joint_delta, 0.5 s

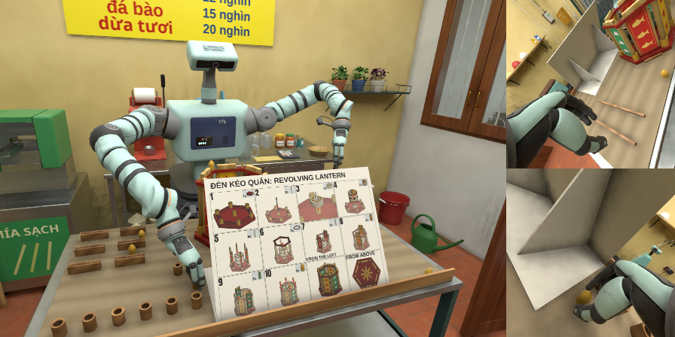R joints 85 50 -95 65 -95 33 -163, 664 -207 28, 2 15 -99, 97 23 5, 17, tips 13 19 104, 13 60 105, 5 37 62. L joints 25 116 -22 118 131 -50 4, 410 366 192, 0 0 -100, -87 50 0, 29, tips 12 -19 104, 17 -60 106, 3 -60 105. Torso joints 300. Base. Camera 1237 -321 510, -87 38 -33, 39 92 3

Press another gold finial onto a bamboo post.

R497499500498499497500496t500504500i500494500m500500500 L500500500500500500500499t500500500i500500500m500501500 B500500500
